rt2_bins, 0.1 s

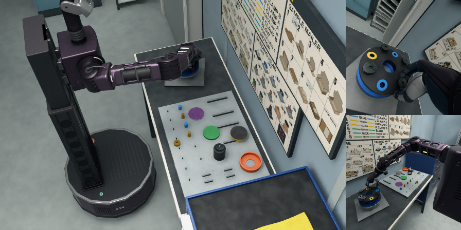R 538 28 115, -1 1 -100, 56 83 0, 34, tips 13 16 104, 20 63 105, 6 62 105, -8 34 56, -18 33 50. Base. Camera 129 -1400 1577, 12 61 -78, 96 -28 -7

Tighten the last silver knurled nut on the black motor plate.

0 128 128 129 128 128 128 148 128 128 128 128 128 128 128 128 128 128 128 128 128 128 128 128 128 128
